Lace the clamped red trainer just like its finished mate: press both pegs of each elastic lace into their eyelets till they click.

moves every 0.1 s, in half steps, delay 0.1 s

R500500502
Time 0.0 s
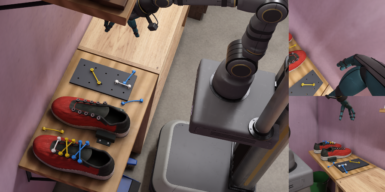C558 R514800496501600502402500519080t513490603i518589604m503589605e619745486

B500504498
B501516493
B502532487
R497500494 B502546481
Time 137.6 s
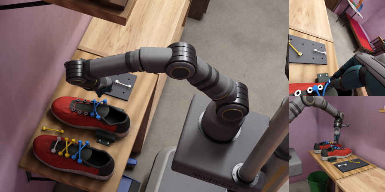C558 R502847469494600495589507546000t510535605i515542605m505537558e556772451

hold
Rm500500502
hold
Rt503504500
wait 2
Rt503504499
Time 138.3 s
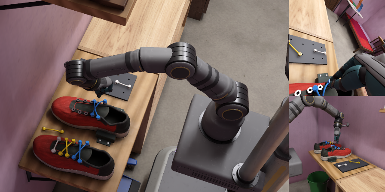C558 R502847469494600495589507546000t510533605i514541605m505537562e556772451

hold
hold
Ri500501500
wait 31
Rt502500500i499504501
Rt503495500i499509501
Rt503492499i499512500
Ri498512500
Ri499506499
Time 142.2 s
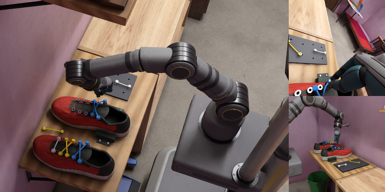C558 R502847469494600495589507546000t512530605i514547606m505537562e556772451

hold
hold
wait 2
R500496502
R500488502
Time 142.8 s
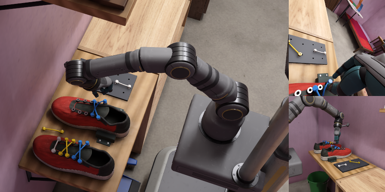C558 R502847469494600495589507546006t513526604i513553605m505537562e556772451

R502478502
R502470502
R502468502
hold
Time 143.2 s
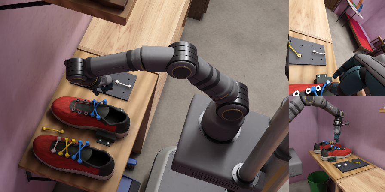C558 R502843469494600495589507546006t513526604i513553605m505537562e557772451

hold
hold
hold
R493514493503500494500t500503500i501497500
R485528487505500486500t500506499i501492498
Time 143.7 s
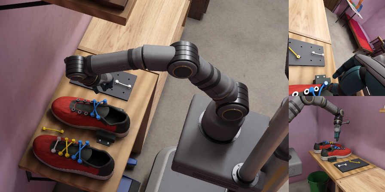C558 R502841469494600495589507546006t513526604i513553605m505537562e558771451

R478544482510502481500t499501500i500498500
R476552480512502479500t500505499i501494498
R478554482512502481500t501513495i502487495m500500498
R482550482510502483500t500501500i500499500m500500501
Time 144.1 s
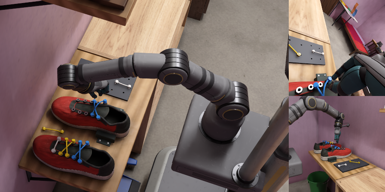C558 R499847467503600500589497545001t513529604i513548605m505537562e551780449

R489540489t501505499i501496499m500500499
R495530493503500494500t500495502i499507502m500500501
R498522500
R500516502m500500501
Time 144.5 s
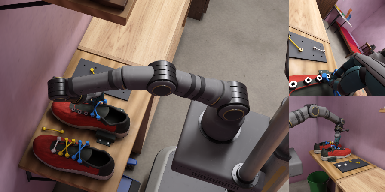C558 R497855464511599504589488544000t513533603i514544604m505537561e545790447

R500510502
hold
hold
hold
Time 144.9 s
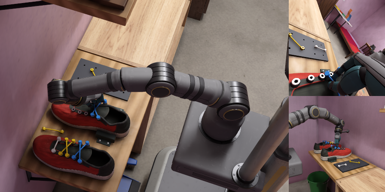C558 R497857464512599504589488544001t513529604i513549605m505537562e544792447

Rt500503500i500498500
Rt500505500i500496500
hold
Rt500505500i501496500
Rt500505500i501495500
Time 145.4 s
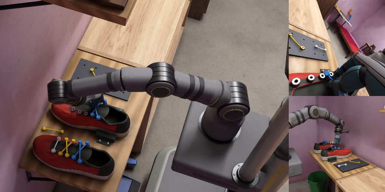C558 R497857464512599504589488544000t513532605i513547605m505537562e544792447

Rt500506500
Rt500507499i501494498
Rt500508499i501493498
Rt500508497i501492497m500500499
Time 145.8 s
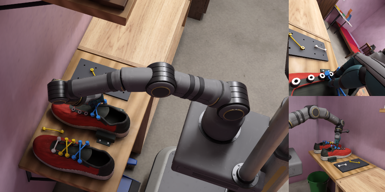C558 R497857464512599504589488544000t513534606i514547606m505537562e544792447

Rt501511496i502488496m500500497
R502498502500500502500t501512496i502487495
R504494500503500508500i502487496m500500497
R508488501504500518500m500500497
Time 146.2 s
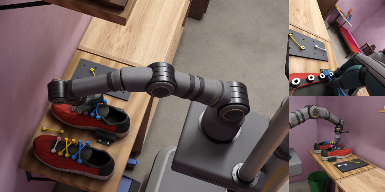C558 R497857464511599504589488544000t513534606i514546606m505537560e544791447

R510484501508500527500
R514482503509498529500m500500497
R516486503510498527500
R518492506508498523500m500500498
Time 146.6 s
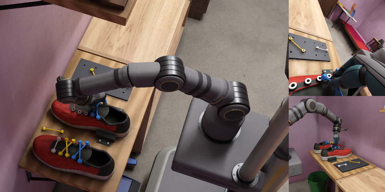C558 R498855465497600509590499544000t513534606i515545606m505537556e549782446

R514496505505498514500m500500498
hold
R502498502500500502500
hold
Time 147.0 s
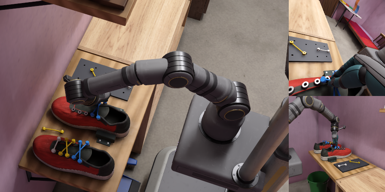C558 R500854465488599511589505545000t513533606i514545606m505537554e554775445

hold
hold
hold
R502496498511500507500
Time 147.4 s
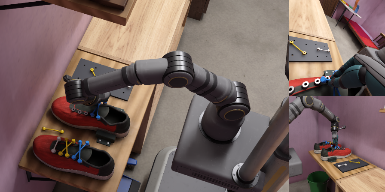C558 R500854465488599511589506545000t513533606i514545606m505537554e554775445

R504494496521500512500
R507494495523500512500
R508494497517500508500
hold
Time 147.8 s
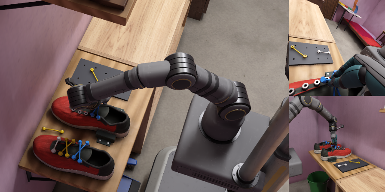C558 R500853464483596521589506546000t513533606i514545606m505537554e556773443

hold
hold
hold
R496500502502508502500e493508491
R488500499502516502500e486520479
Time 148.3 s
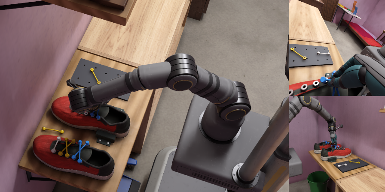C558 R500853464482596523589505546000t513533606i514545606m505537554e556773441

R482498496504524502500e479532468
R480498494504526500500e477538464
R482498494504528500500e477544462
R486500497506530503500e480546458
